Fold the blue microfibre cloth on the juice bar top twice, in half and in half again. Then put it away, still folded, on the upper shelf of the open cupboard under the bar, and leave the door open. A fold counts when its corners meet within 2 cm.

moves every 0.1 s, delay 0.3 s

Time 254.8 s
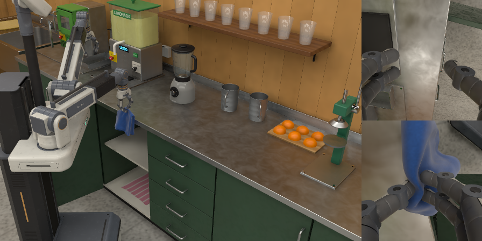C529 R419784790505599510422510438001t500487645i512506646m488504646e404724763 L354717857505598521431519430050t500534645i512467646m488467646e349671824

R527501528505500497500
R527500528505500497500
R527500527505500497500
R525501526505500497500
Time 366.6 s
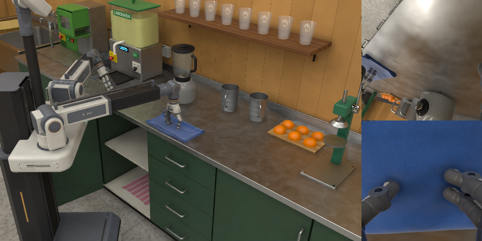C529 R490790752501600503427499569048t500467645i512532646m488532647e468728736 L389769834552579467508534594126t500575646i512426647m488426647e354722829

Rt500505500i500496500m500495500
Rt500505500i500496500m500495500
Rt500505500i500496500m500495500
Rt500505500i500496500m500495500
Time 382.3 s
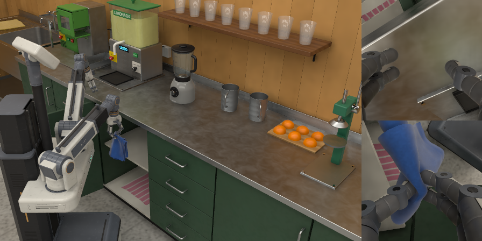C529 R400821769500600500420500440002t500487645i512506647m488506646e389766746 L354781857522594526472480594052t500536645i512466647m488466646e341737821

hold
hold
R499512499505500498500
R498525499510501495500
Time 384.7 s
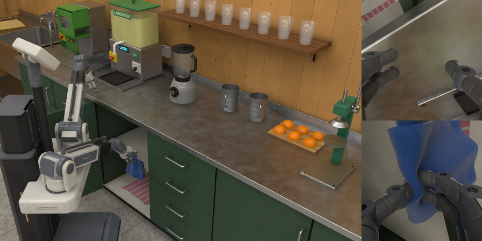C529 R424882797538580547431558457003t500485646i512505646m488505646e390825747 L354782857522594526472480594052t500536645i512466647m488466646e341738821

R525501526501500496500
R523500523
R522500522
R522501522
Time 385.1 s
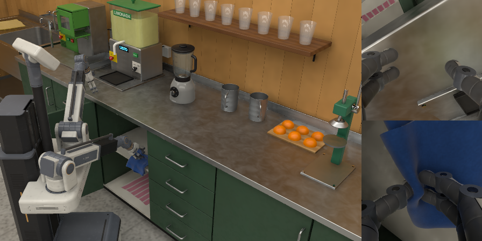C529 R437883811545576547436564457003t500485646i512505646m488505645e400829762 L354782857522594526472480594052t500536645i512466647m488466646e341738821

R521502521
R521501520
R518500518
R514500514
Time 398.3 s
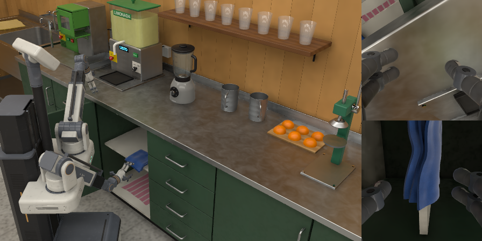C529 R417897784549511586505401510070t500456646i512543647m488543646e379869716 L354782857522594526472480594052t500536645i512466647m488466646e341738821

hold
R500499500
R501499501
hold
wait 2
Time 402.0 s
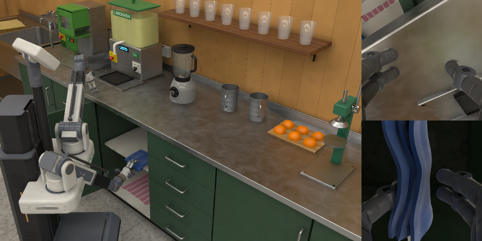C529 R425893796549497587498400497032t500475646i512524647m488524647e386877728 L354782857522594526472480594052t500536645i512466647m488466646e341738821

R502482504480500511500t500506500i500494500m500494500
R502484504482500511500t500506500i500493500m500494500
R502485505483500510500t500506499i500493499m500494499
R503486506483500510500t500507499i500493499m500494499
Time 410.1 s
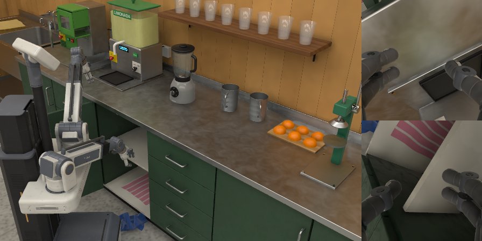C529 R418877779525587543490459590046t500468645i512531646m488531647e391817732 L344762871515589544462465586052t500536645i512466647m488466646e336724825

R502514485483460490500 L477453529513492502500
R504515488485461491500 L477454529512492502500
R504517490485460492500 L476453529512491502500
R504519490485458493500 L477453529513491502500
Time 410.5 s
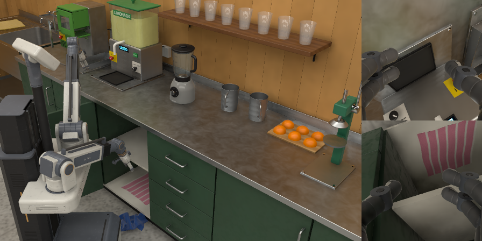C529 R418883770520593531432490573046t500468645i512531646m488531647e393818731 L334743884507580560453450573052t500536645i512466647m488466646e332710829

R505521491486457494500 L477454529513491502500
R506522491488458495500 L477455528512492501500
R505521491489460496500 L480460525511493501500
R505520492490462497500 L484466521509494501500
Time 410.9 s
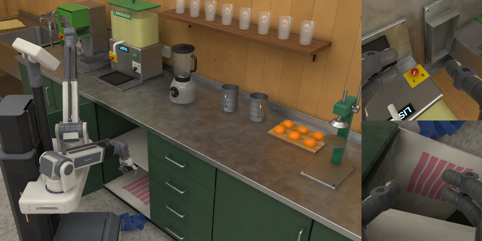C529 R420891766514597520403510520046t500468645i512531646m488531647e398824734 L324723897496569573447437557052t500535645i512466647m488466646e328698835

R504518494492467498500 L488476514507495501500
R503515495493472499500 L492484509505497501500
R502510496495480500500 L496491504503498501500
R502506497497487500500
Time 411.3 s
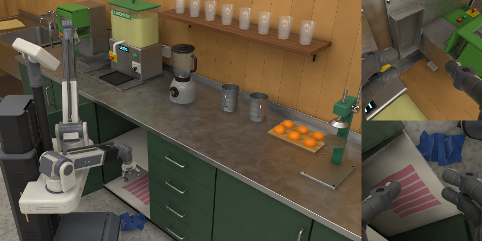C529 R422901763509599512407513465046t500468645i512531646m488531647e403831736 L316709907489559580443430543052t500536645i512466647m488466646e326690841

R501503498499494500500
hold
hold
hold
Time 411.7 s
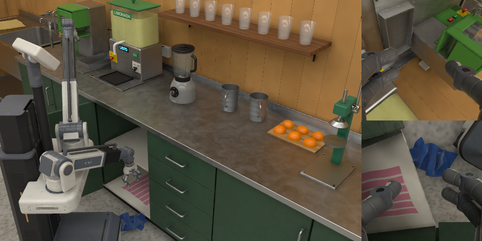C529 R423904762507599509417510445046t500468645i512531646m488531647e405833737 L315707909487557581443429541052t500536645i512466647m488466646e326689841

R500500500 L500500498
R500503500e500505500 L500503498e500505500
R500509499e500510500 L500508499e500510501
R500514499e500516500 L500514499e500515501
R500519500e500520500 L500519499e500520500
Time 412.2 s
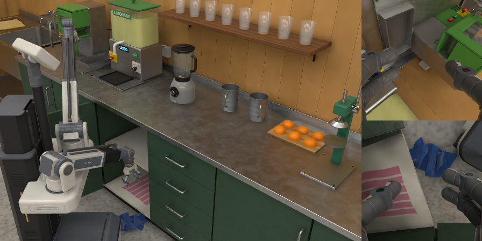C529 R423905762507599509417510445046t500468645i512531646m488531647e405834737 L315708908487557581443429541052t500536645i512466647m488466646e326690841

R500523500e500523501 L500522498e500523499
R500521500e501522501 L500520498e500521499
R500519499e500520500 L500519499e500520500
R500517499e500519500 L500517499e499518500
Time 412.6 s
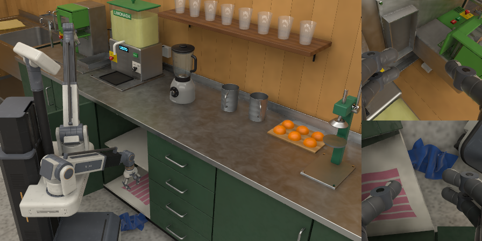C529 R422914762507599509417510445046t500468645i512531646m488531647e405842737 L315716908487557581443429541052t500536645i512466647m488466646e326699841

R500518500e500519500 L500517499e500519500
R500521500e500522500 L500520498e500522500
R500521500e500522500 L500520499e499522500
R500520499e500521500 L500520499e500521500
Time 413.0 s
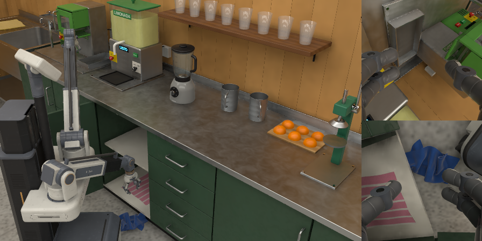C529 R423921762507599509417510445046t500468645i512531646m488531647e405849737 L315724908487557581443429541052t500536645i512466647m488466646e326705841

R500519499e500520500 L500518498e500520500
R500519499e500521501 L500519498e500520500
R500519500e500520500 L500518499e499520500
R500519500e500521500 L500519499e500520500
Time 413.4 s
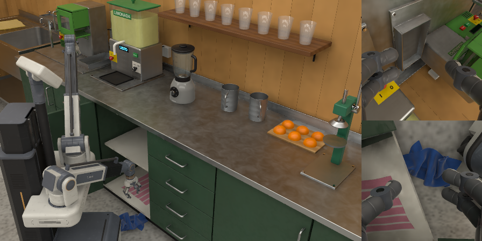C529 R422930762507599509417510445046t500468645i512531646m488531647e405858737 L315733908487557581443429541052t500536645i512466647m488466646e326714841

R500520500e501521501 L500519499e500520500
R500521500e500522500 L500520499e499522500
R500521500e500522500 L500521499e500522500
R500518499e500519500 L500517498e500519500
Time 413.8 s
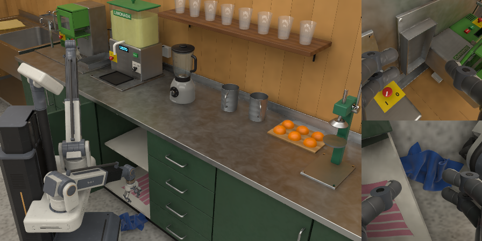C529 R423940762507599509417510445046t500468645i512531646m488531647e405869737 L315743908487557581443429541052t500536645i512466647m488466646e326725841

R500516499e500517500 L500515498e500517500
R500516499e500517500 L500515499e499517500
R500518500e500519500 L500517499e500519501
R500517500e500518500 L500516499e500518500
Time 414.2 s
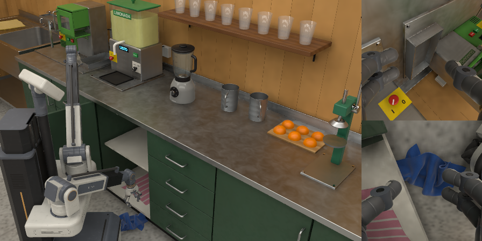C529 R423949762507599509417510445046t500468645i512531646m488531647e405877737 L315751908487557581443429541052t500536645i512466647m488466646e326734841

R500513500e500515500 L500513499e500515500
R500508500e500510500 L500508499e499510500
hold
hold
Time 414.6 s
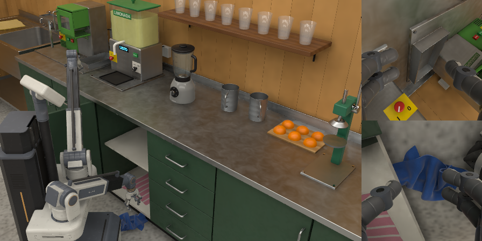C529 R423956762507599509417510445046t500468645i512531646m488531647e405885737 L315759908487557581443429541052t500536645i512466647m488466646e326741841

hold
hold
hold
R501505500501505500500t500505500i500496500m500495500
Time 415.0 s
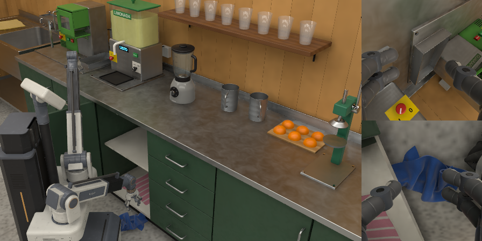C529 R423957762507599509417510445046t500468645i512531646m488531647e405886737 L315759908487557581443429541052t500536645i512466647m488466646e326742841

R502511502502512501500
R505520504503522502500t500505500i500496500m500495500
R506528506504530502500t500505500i500496500m500495500
R508536508505537502500t500501500i500499500m500499500
R508540509506541503500t500506498i500496499m500496499
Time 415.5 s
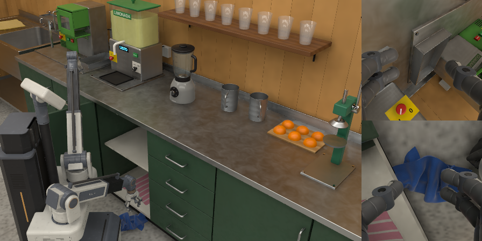C529 R423960762507599510411510456038t500472645i512528646m488527647e406890738 L315759908487557581443429541052t500536645i512466647m488466646e326742841

R509541508507543504500t500501500i500497500m500499500
R508540508507543504500t500506499i500496500m500496499
R508537507506540504500t500510497i500493498m500492498
R507532507506534503500t500501500i500499500m500499500
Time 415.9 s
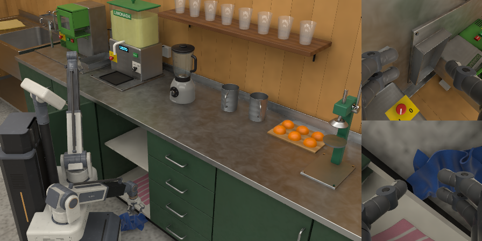C529 R426974765509599512400509502033t500475645i512525646m488524646e408901740 L315760908487557581443429541052t500536645i512466647m488466646e326742841

R505523505505525502500t500496501i500501501m500502501
R502515503503517502500
R501507501502509501500i500502501
hold
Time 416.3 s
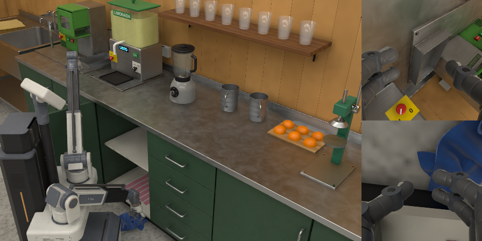C529 R430991769512598516420500561021t500482644i512520645m488519645e410918743 L315760908487557581443429541052t500536645i512466647m488466646e326742841

hold
hold
R503505501501501500500t500501500i500498500m500498500
R506512502501504501500t500505499i500495499m500496499
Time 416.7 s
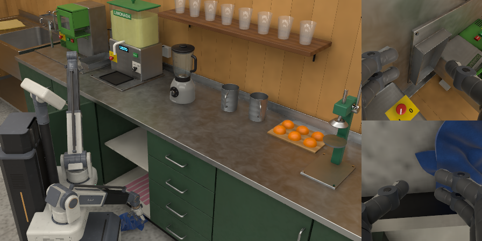C529 R430994769513598517428498569029t500476645i512523647m488522647e410920743 L315760908487557581443429541052t500536645i512466647m488466646e326742841

R508520503501506501500t500501500i500498500m500498500
R510525504502507500500i500501500m500501500
R510526504502507500500t500498501
R507524503501506501500i500501500m500501500
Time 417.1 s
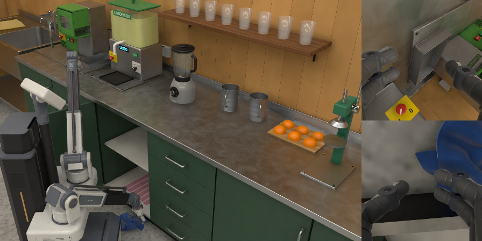C529 R432998770512598517431496572025t500479645i512520646m488520646e412924744 L315760908487557581443429541052t500536645i512466647m488466646e326742841

R504519502
R501515501
R499511501
R498508502
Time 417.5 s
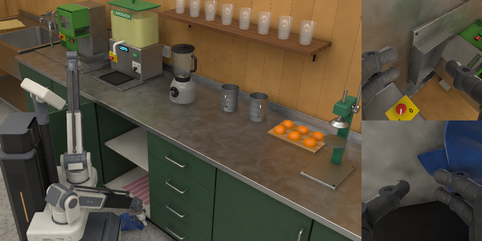C529 R435999772513598517437494578027t500477646i512522647m488522646e415934745 L315760908487557581443429541052t500536645i512466647m488466646e326742841

R497503504501499499500
R495500505501498499500
R492499508500498500500
R490499510500497500500
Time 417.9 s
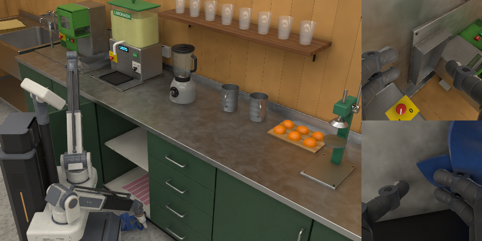C529 R435999772513598517437494578027t500477646i512521646m488521646e415937746 L315760908487557581443429541052t500536645i512466647m488466646e326742841

R490499509500497500500
R492499507
R496501504
R498502502
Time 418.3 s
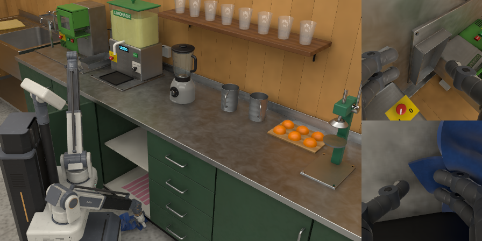C529 R432999775513597518435495576027t500477646i512521646m488521646e412938748 L315760908487557581443429541052t500536645i512466647m488466646e326742841

hold
hold
hold
hold
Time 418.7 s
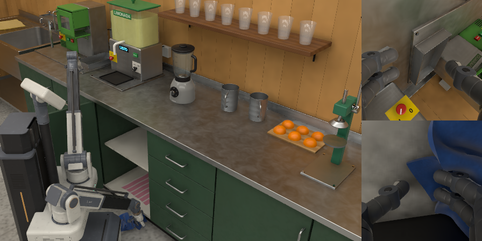C529 R430999777513597518434495575027t500477646i512521646m488521646e411939750 L315760908487557581443429541052t500536645i512466647m488466646e326742841

R500500500
hold
hold
R500499499i500501500
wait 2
R499500500501499500500
R499501499
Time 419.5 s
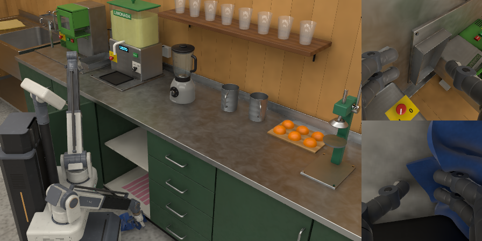C529 R429999777513597518434495575027t500477646i512521646m488521646e411939750 L315760908487557581443429541052t500536645i512466647m488466646e326742841

hold
Ri500500501
Ri500500501
hold
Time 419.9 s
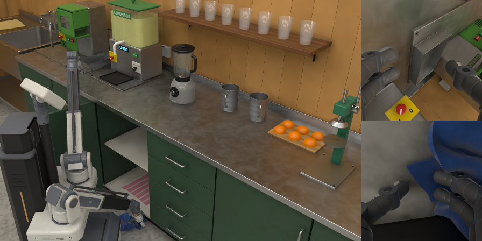C529 R429999777513597519433494574027t500477646i512522647m488521646e411939749 L315760908487557581443429541052t500536645i512466647m488466646e326742841

Rt500505500i500496500m500496500
Ri500494500
R499501499t500505500m500496500
Rt500505500i500494500m500496501
R500501499t500505500i500498499m500496500
Rt500505500m500495500
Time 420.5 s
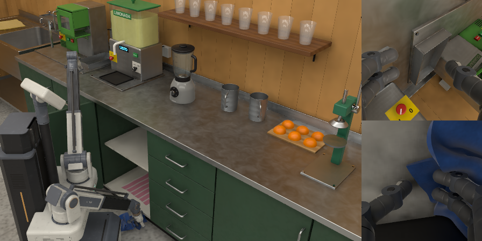C529 R429999777513597520433494574020t500482646i512520647m488518646e411939749 L315760908487557581443429541052t500536645i512466647m488466646e326742841

Rt500505500m500494500
Rt500505500m500495500
Rt500505500i500499500m500495500
Rt500505500m500494500
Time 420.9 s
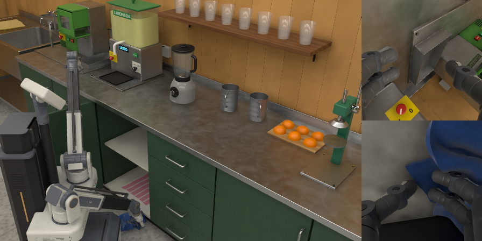C529 R429999777512597520433494574012t500487646i512520647m488513647e411939749 L315760908487557581443429541052t500536645i512466647m488466646e326742841

Rt500505500m500495500
Rt500505500i500499500m500494500
Rt500505500m500494500
Rt500505500m500494500
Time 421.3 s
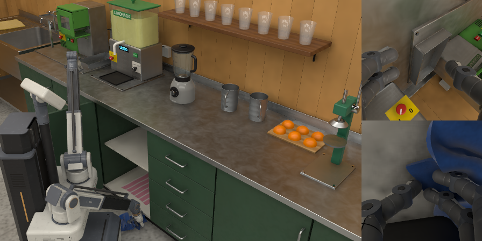C529 R429999777512597520433494574004t500493646i512520647m488507647e411939749 L315760908487557581443429541052t500536645i512466647m488466646e326742841

Rt500508496i500493498m500493497
R500498499t500517491i500485496m500486493
R501494498499501500500t500523486i500479493m500481489
R502488497t500520487i500484494
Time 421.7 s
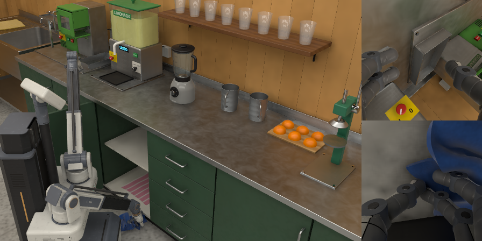C529 R429999777512597520433494574000t500497646i512520647m488504648e411939749 L315760908487557581443429541052t500536645i512466647m488466646e326742841

R501482495t500517489m500481490
R501480494500501500500i500491496
R501481494
R501485495499501500500
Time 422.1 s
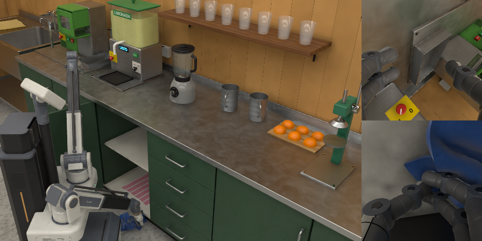C529 R430999775513597519434494575000t500503643i512508644m488503647e411935748 L315760908487557581443429541052t500536645i512466647m488466646e326742841

R500488497
R500493499
Rt500510492i500493497m500487492
hold
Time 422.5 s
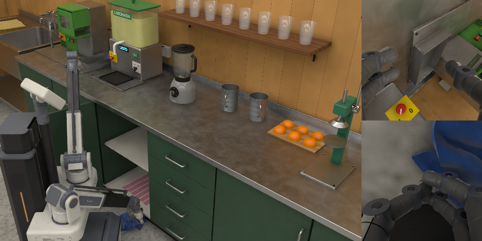C529 R430999773513598518435495576000t500503643i512508644m488502647e411930746 L315760908487557581443429541052t500536645i512466647m488466646e326742841

Rt500512491i500492497m500485492
R500500500t500514491i500491497m500485492
R500505500e500506500 L500504499e500505500
R500512499e499513499 L500512499e500513499
R500518500i500492496e499519499 L500518499e500519499
R500518500e500520500 L500518498e500519499
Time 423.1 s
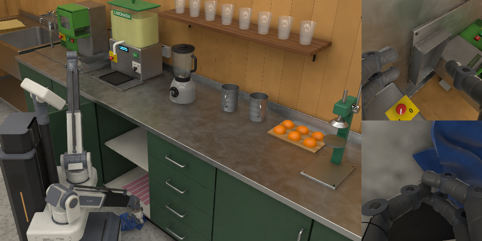C529 R430999773513598517435495576000t500502642i512508643m488502646e410929746 L315760908487557581443429541052t500536645i512466647m488466646e326742841

R500513500e499515500 L500512498e500515500
R500505500t500517491m500483492e499507499 L500504499e499507500
hold
Rt500517490
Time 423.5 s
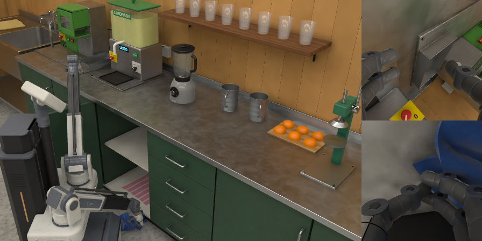C529 R430999773513598517435495576000t500502642i512507644m488502646e411936746 L315767908487557581443429541052t500536645i512466647m488466646e326749841

Rm500482491
hold
hold
hold
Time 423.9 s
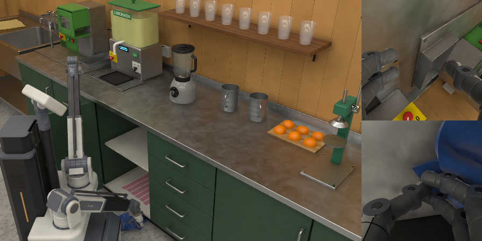C529 R430999773513598517435495576000t500503643i512508644m488502647e410938746 L315768908487557581443429541052t500536645i512466647m488466646e326751841

R501502501
R502505502
R503507503500501500500
R503506503
R502504502
